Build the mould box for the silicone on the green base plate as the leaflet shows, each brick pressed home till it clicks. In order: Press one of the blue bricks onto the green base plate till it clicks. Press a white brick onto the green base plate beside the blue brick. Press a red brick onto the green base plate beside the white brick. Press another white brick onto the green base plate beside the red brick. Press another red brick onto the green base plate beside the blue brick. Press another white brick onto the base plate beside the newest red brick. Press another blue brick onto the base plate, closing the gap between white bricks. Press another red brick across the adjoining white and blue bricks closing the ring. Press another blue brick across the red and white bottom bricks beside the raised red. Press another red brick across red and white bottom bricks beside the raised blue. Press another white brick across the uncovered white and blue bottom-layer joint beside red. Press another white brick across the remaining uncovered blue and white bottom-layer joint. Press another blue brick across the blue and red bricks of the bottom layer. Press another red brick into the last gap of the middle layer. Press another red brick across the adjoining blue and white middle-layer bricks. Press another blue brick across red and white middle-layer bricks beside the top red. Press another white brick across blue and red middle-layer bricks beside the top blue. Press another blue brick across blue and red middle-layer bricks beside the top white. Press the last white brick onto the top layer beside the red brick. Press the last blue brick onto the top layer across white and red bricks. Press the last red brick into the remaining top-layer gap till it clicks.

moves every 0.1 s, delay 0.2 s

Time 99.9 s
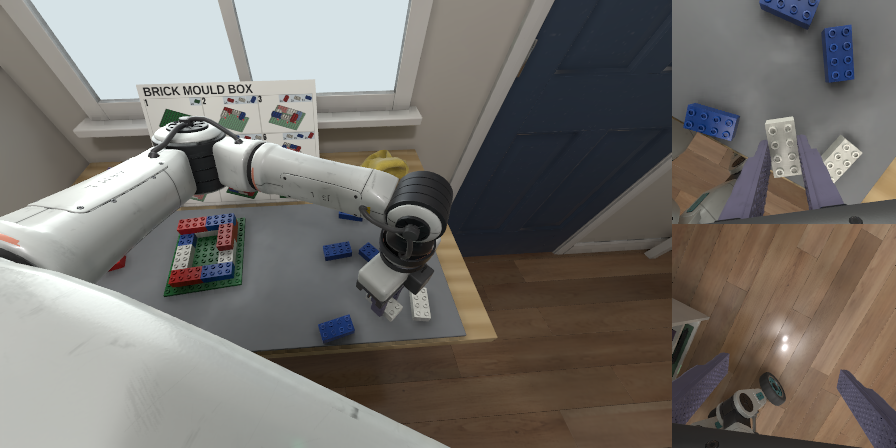C550 R636604228500600500538500408128e617533156 L523616297501600500574499567030e453554322 E522551

L441494516500511501500e437489497
L439499516499512501500e433491490
L439500516499513501500
L439499517500513501500
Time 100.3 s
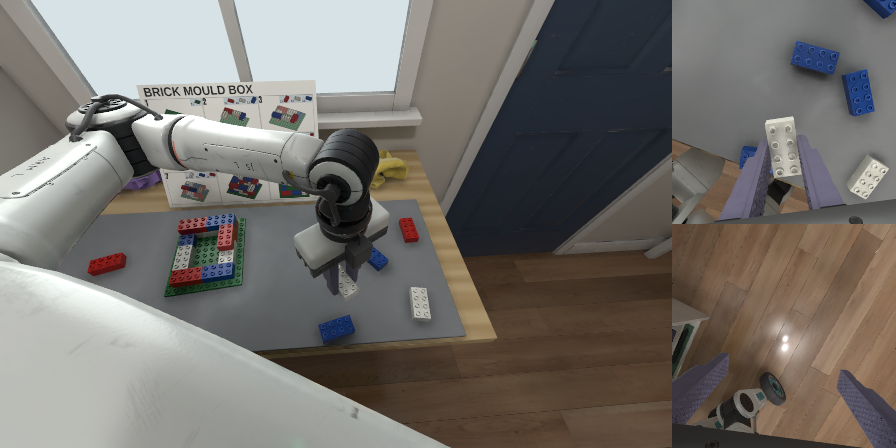C550 R636604228500600500538500408128e617533155 L501610303501600500584499555030e432548324 E522551

L439498518500513501500
L439499518500513501500
L440501518500513501500
L442502517500512501500
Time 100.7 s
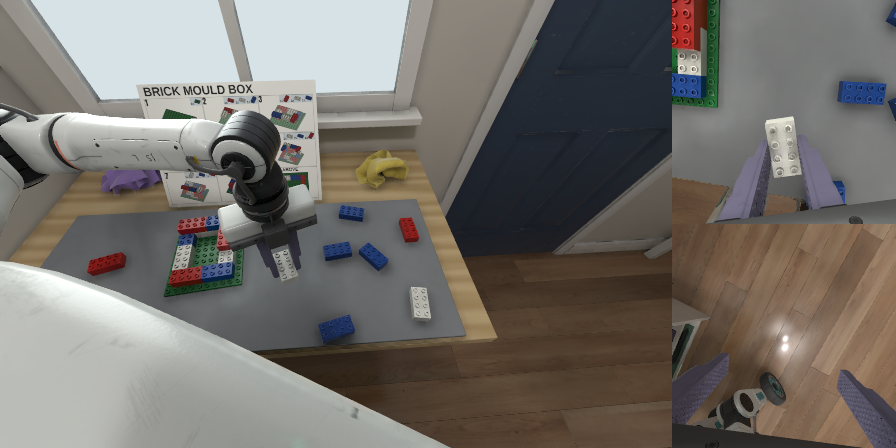C550 R636604228500600500538500408128e617533155 L474609311501600500593499537030e402544313 E522551

L446506516500510501500
L452509515500508500500
L463510512500506500500
L475510508501504501500
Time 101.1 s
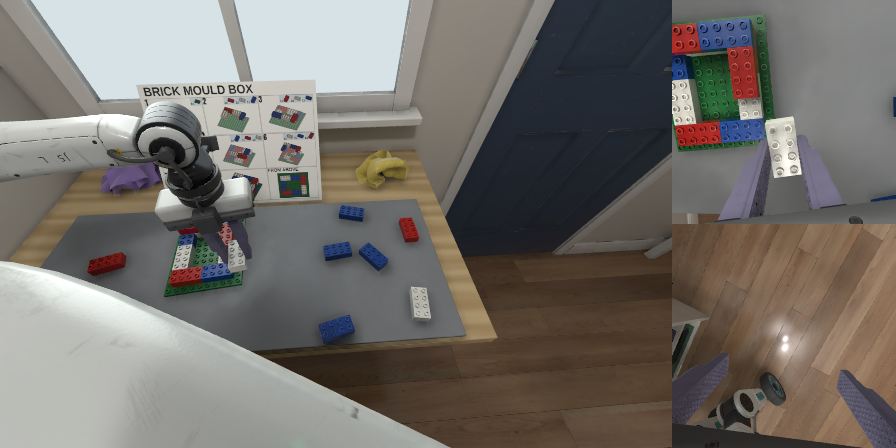C550 R636604228500600500538500408128e617533156 L450611319501600499598500522030e381539294 E522551

L487507503
hold
hold
hold
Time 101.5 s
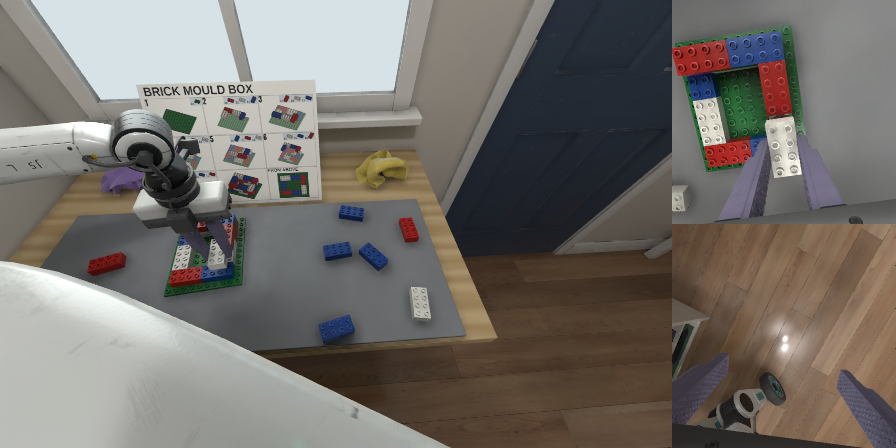C550 R636604228500600500538500408128e617533155 L440614321500600500599500517030e375536286 E522551

L500502500
L500505499
L500508499
L501510500
L501511502
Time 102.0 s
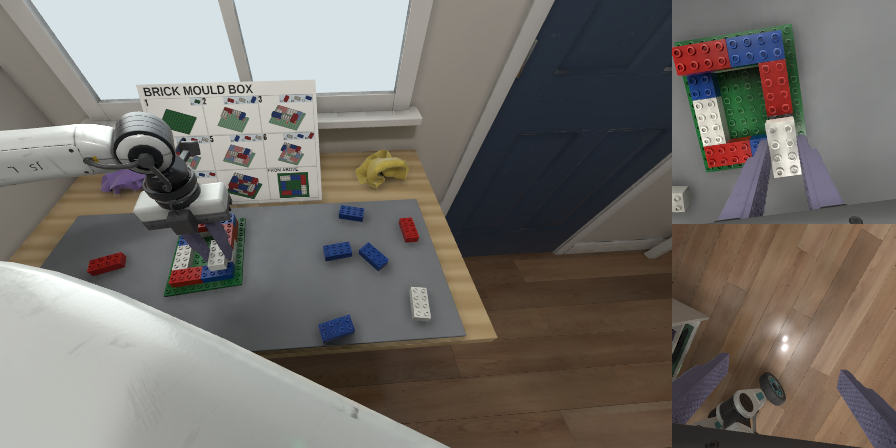C550 R636604228500600500538500408128e617533155 L440615321500600500599500517030e375536286 E522551

L500510503
L500508502
L500505501
L497503500
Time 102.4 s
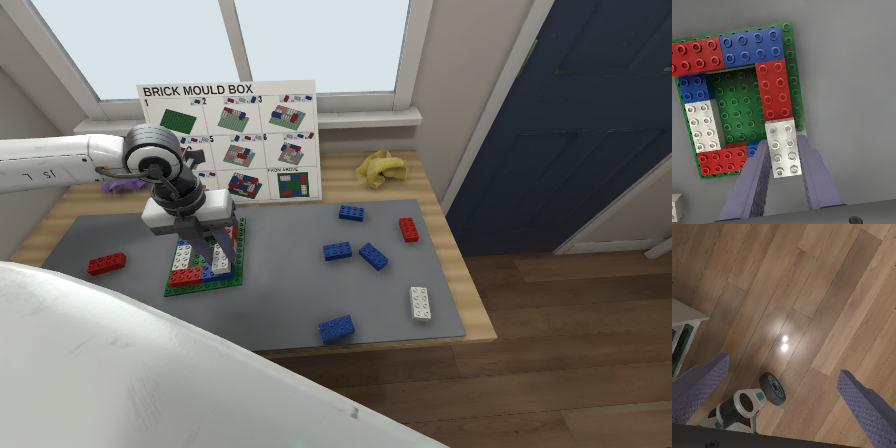C550 R636604228500600500538500408128e617533155 L440620322500600500599500517030e376537287 E522551

L495502500
L497502501
L501503501
L501509501
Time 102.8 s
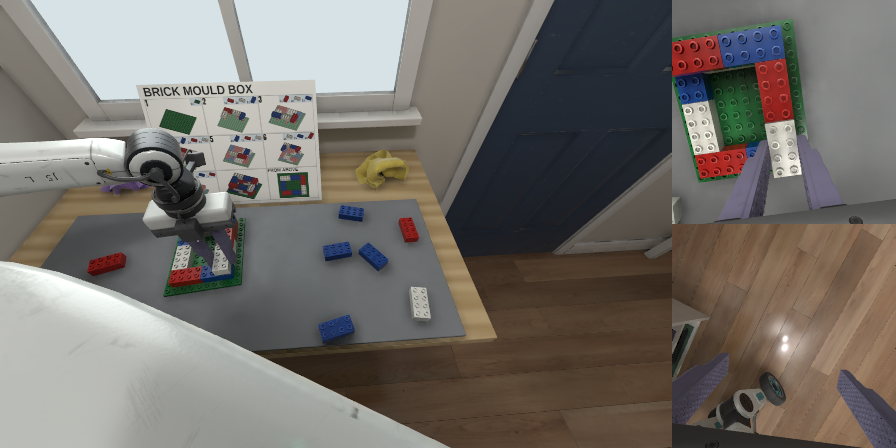C550 R636604228500600500538500408128e617533156 L440621322500600500599500517030e375537286 E522551

L500515501
L500514501
hold
hold
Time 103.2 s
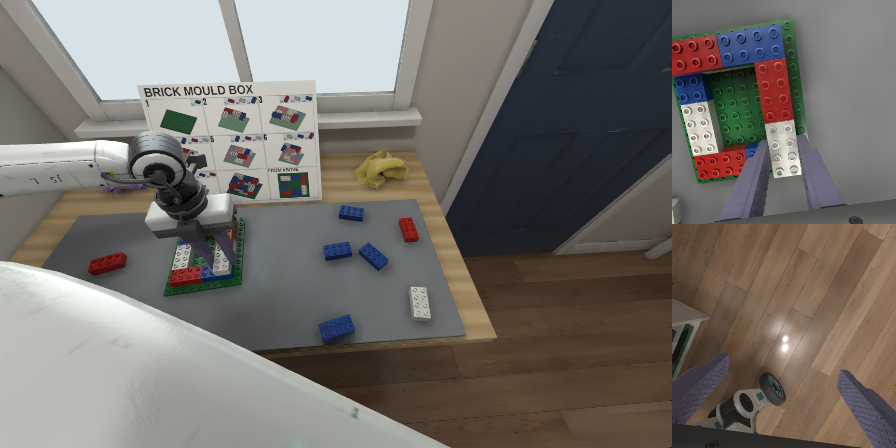C550 R636604229500600500538501408128e617533156 L440622322500600500599500517030e376538288 E522551

L500507500
L501503501499500499515
L501502501
hold
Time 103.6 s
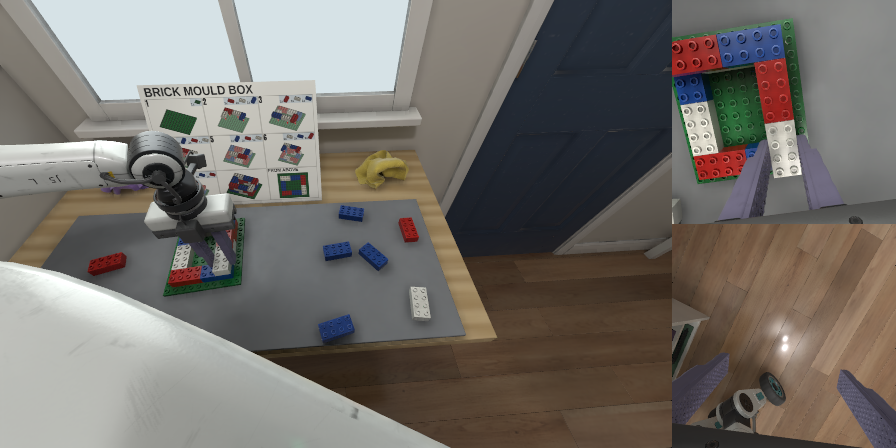C550 R636604229500600500538500408128e617533156 L440622322500600500599500517030e376538287 E522551

hold
L500501500500500500500
hold
L500498500
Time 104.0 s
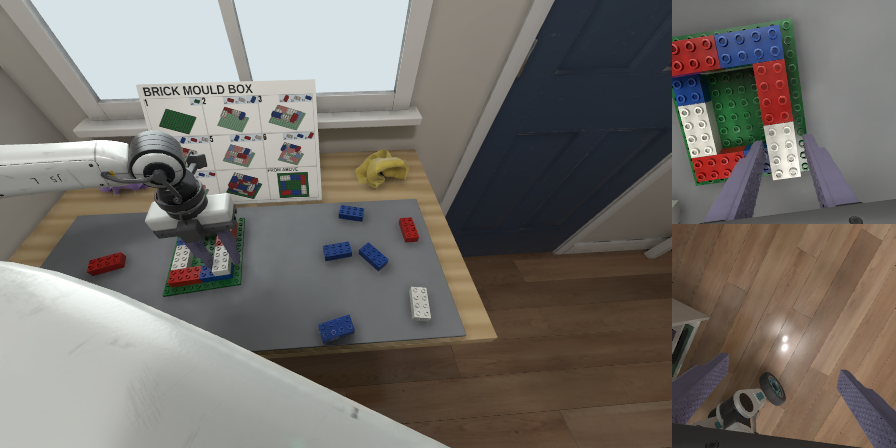C551 R636604228500600500538500408128e617533155 L440622322500600499599500517045e376538287 E522551

L500488500
L503477500
L517472498500501500500
L533473494500502500500e515501525
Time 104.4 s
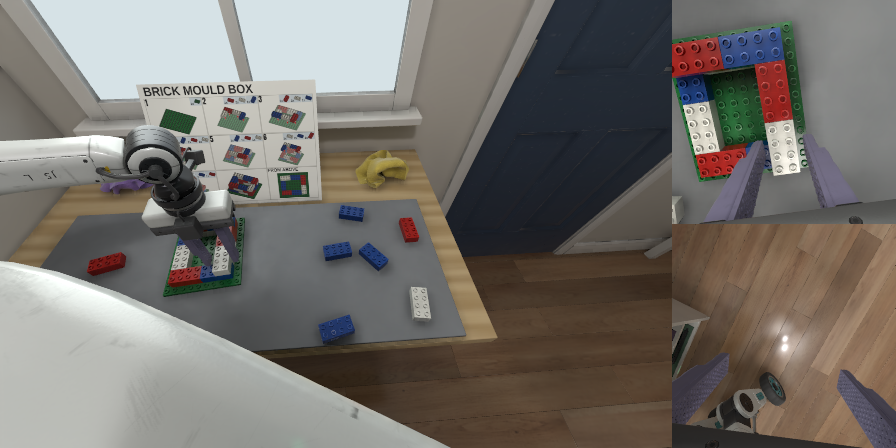C551 R636604228500600500538500408128e617533155 L440619322500600500599500517045e376537286 E522551

L547482490500503500500e527505537
L556492487500504500500
L559498486499504500500
L560500488500504500500
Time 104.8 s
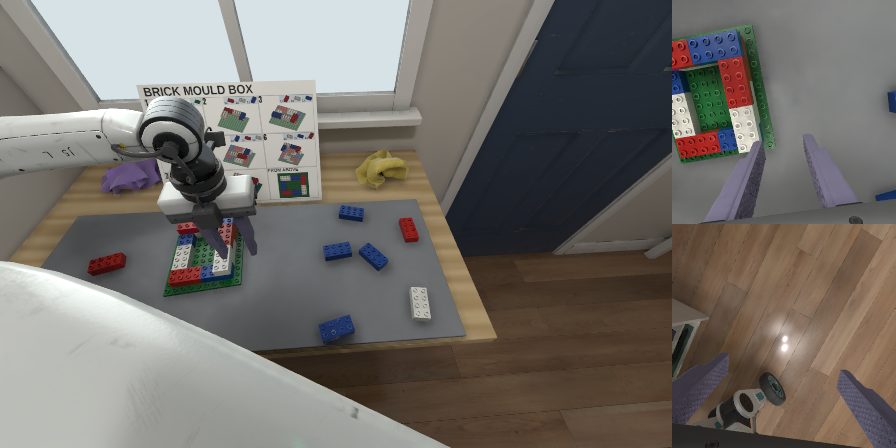C550 R636604228500600500538500408128e617533156 L456609319500600500599500513045e382538296 E522551

L562501489500505499500
L562501488500505499500e562506534
L562500488500505499500
L561499487500505499500
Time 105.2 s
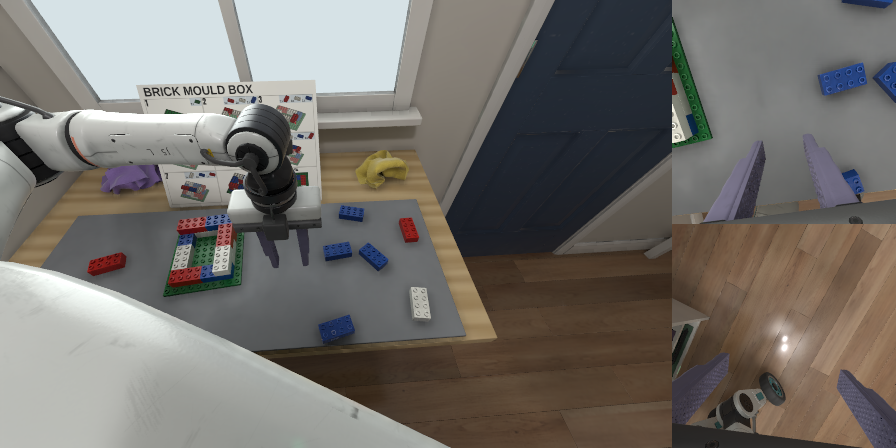C550 R636604228500600500538500408128e617533156 L483609313500600500600500507045e405544315 E522551

L560500486500505499500
L560501485500505499500
L561500487500504499500
L560500489500504499500
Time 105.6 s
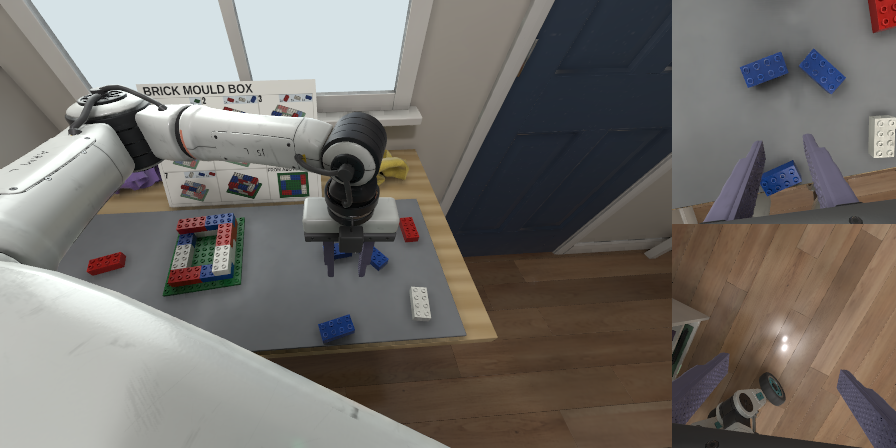C550 R636604228500600500538500408128e617533155 L509609307499600500600501499045e433545324 E522551

L556501490500504499500
L549501491500503499500
L538502493
L527503495501501499500
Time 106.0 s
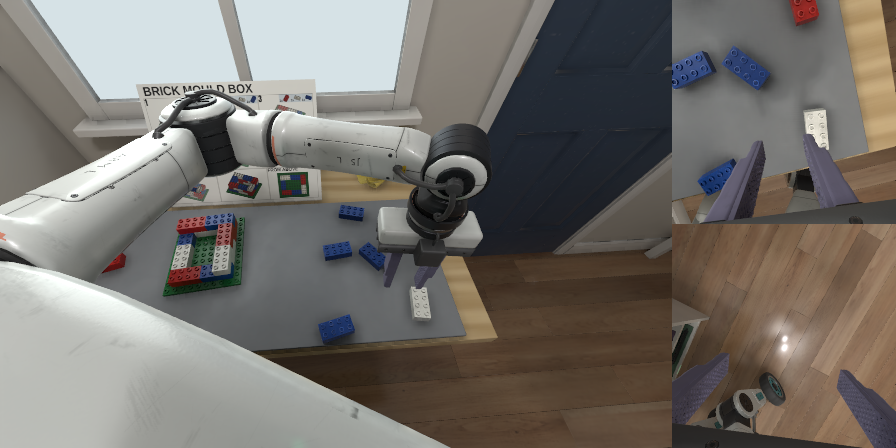C550 R636604228500600500538500408128e617533156 L534609302499600499600501494045e460546323 E522551

L514502498
L505501500500501499500
hold
L500500500
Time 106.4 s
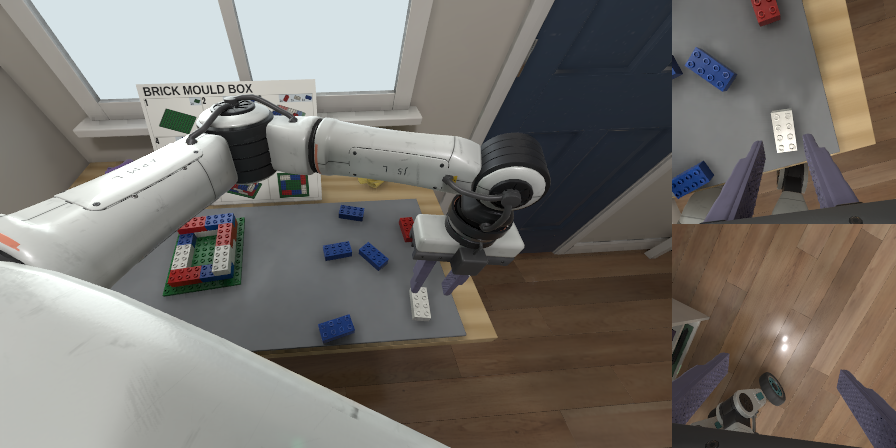C550 R636604228500600500538500408128e617533156 L544609300499600500600501492045e472546319 E522551

L500502499500500499500
L499513499
L498524499
L499529500
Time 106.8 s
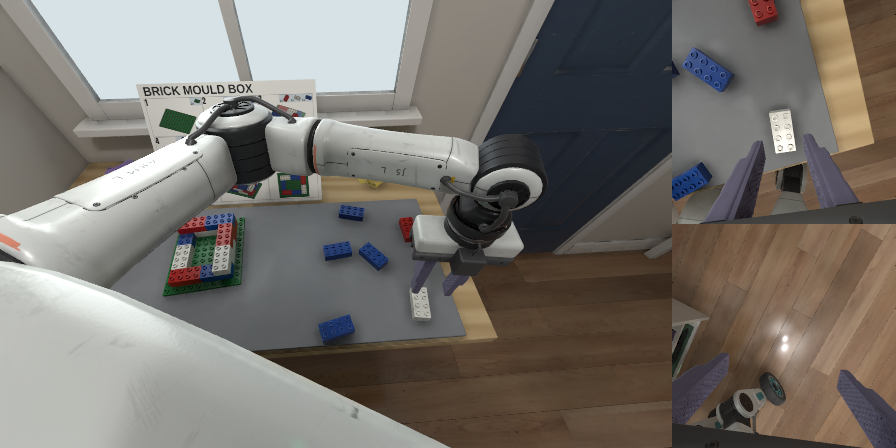C550 R636604228500600500538500408128e617533156 L544610300500600500600500492045e472546319 E522551

L499529500
L499525500
L500519500
L500513500
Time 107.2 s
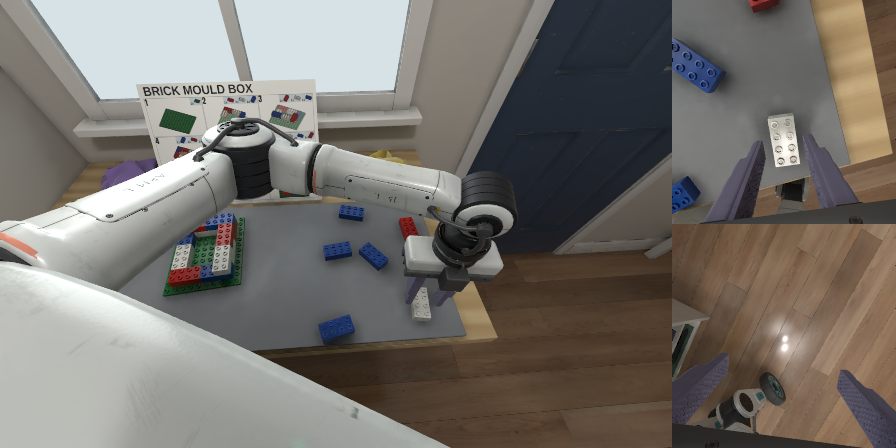C550 R636604228500600500538500408128e617533155 L544623299500600500600500492045e471552318 E522551

L500507500500500500460
L499503500500500500460
L499501500500500500460
L500500500500500500460
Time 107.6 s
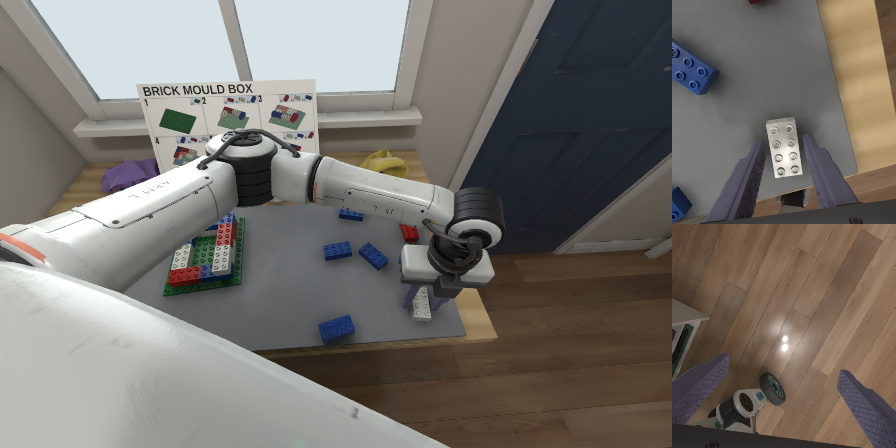C550 R636604228500600500538500408128e617533155 L544628299500600500600500492045e471555317 E522551

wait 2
L500499500
L500489500
L499478500
L493466501500499500500
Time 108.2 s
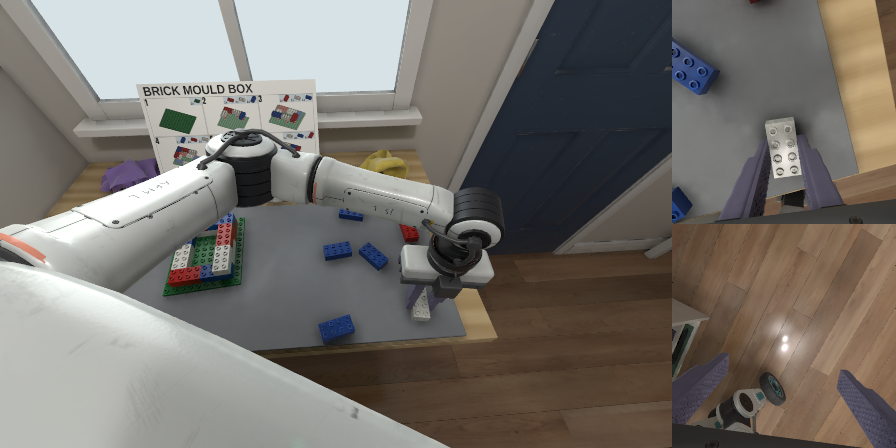C550 R636604228500600500538500408128e617533155 L543627299500600499600500492030e471555317 E522551

L483461504
L466469509500498500500
L451482513
L444493514499497501500
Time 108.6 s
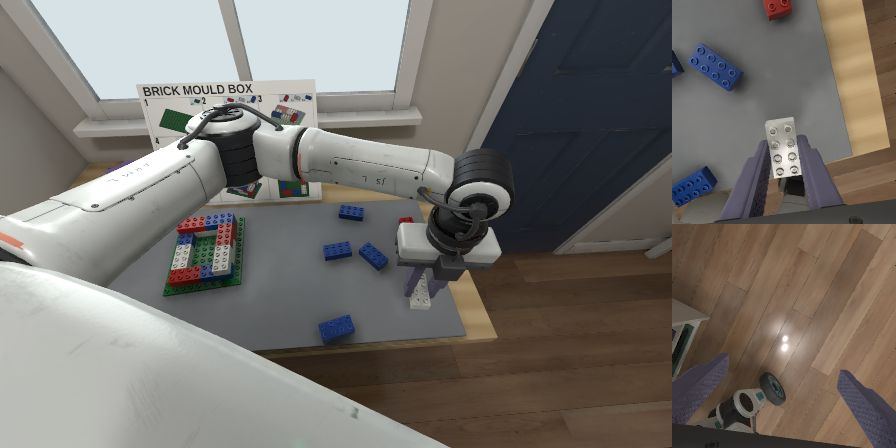C550 R636604228500600500538500408128e617533156 L538612301501600500600499493030e467549320 E522551

L443498514499497501500
L442501513499497501500
L441501513500497501500
L441500513500496501500
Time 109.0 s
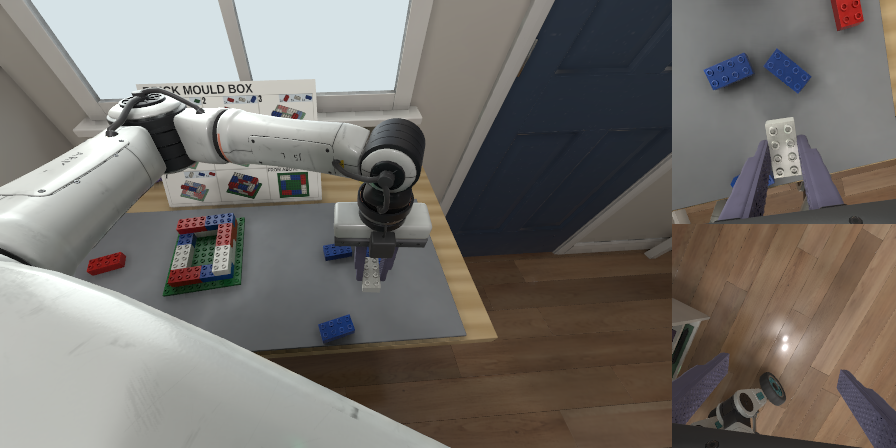C550 R636604228500600500538500408128e617533155 L514609307502600500600498497030e444546325 E522551

L441499514499496501500e441490484
L442500514499497501500
L443500513500497501500
L442501513500496501500
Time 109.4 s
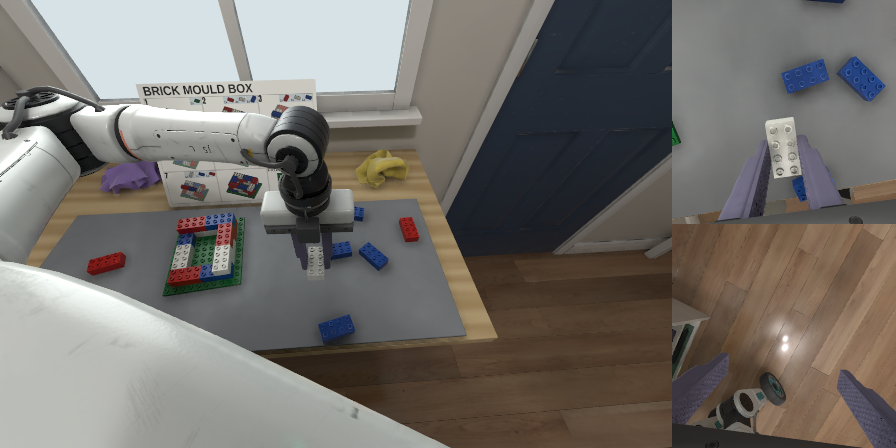C550 R636604228500600500538500408128e617533155 L489609313501600500600499503030e416544320 E522551

L443501515500496501500
L443501516500496501500
L444502516500497501500
L444501515500497501500
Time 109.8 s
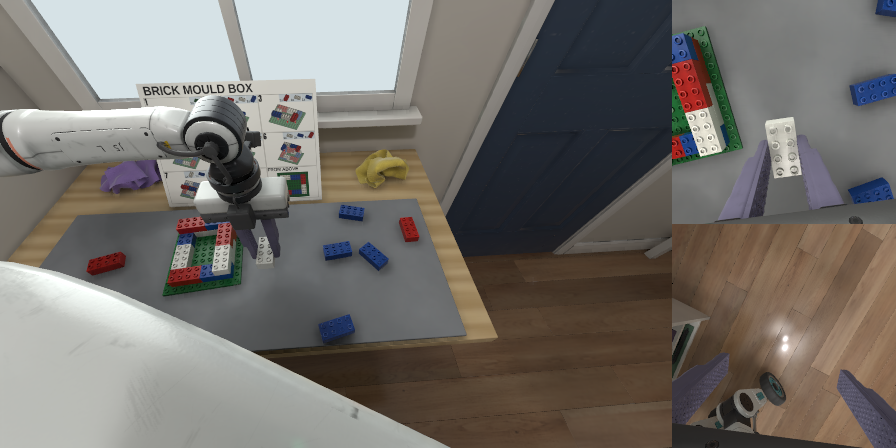C550 R636604228500600500538500408128e617533155 L464609319501600500600499508030e392541306 E522551

L443500514500497501500
L443502515500497500500
L444503516500497500500
L448505514500497501500
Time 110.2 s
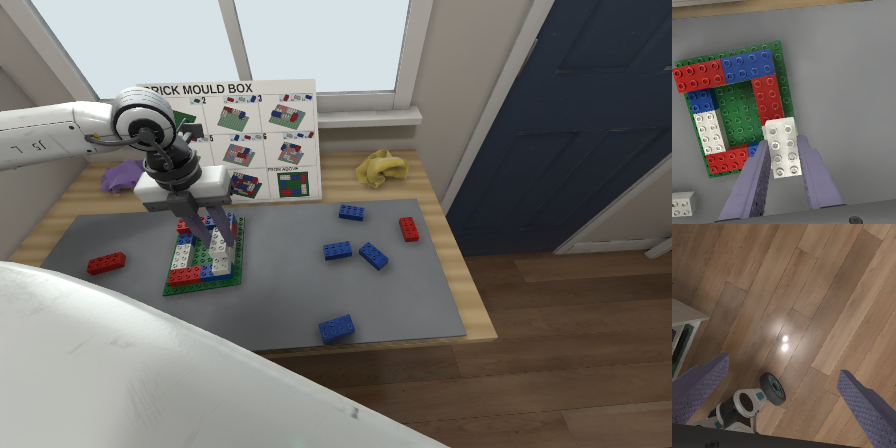C550 R636604228500600500538500408128e617533155 L439609326501600500599499513030e377536288 E522551

L455506512
L465509509501499501500
L476511506
L488507503
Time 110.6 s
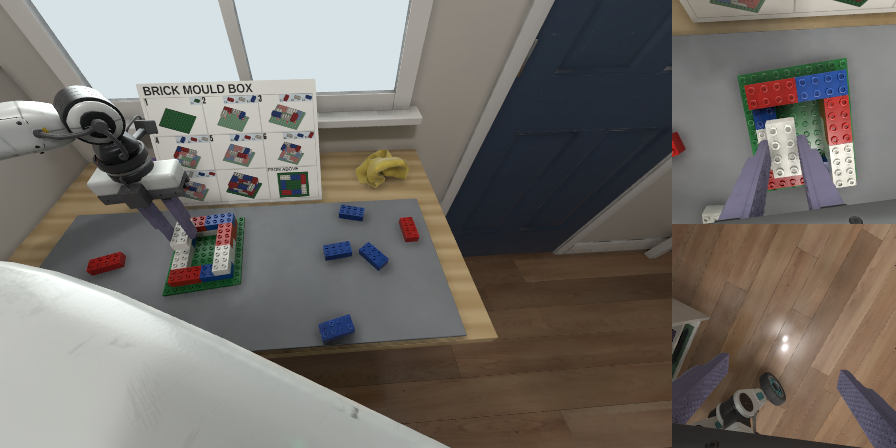C550 R636604228500600500538500408128e617533155 L417612332501600499599499516030e371532276 E522551

hold
L500500500
hold
hold
L502502499500499500500
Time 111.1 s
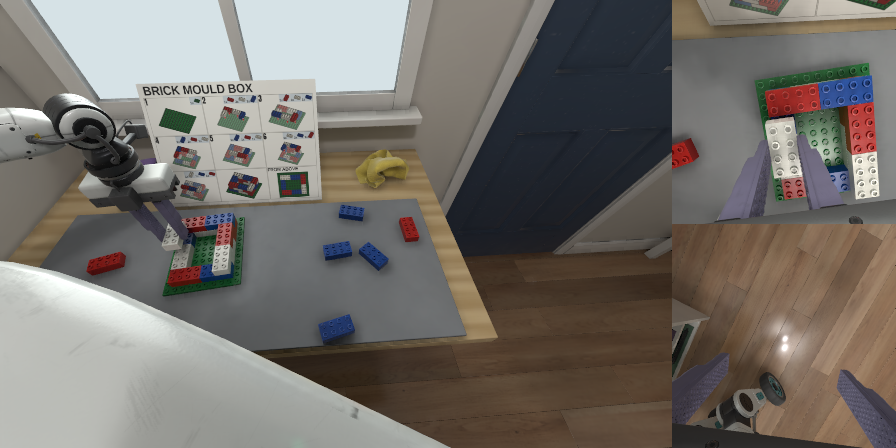C550 R636604228500600500538500408128e617533155 L413614333500600500599500516030e370532273 E522551

L503504499
L503507500
L502510501
L500511502
L500510503
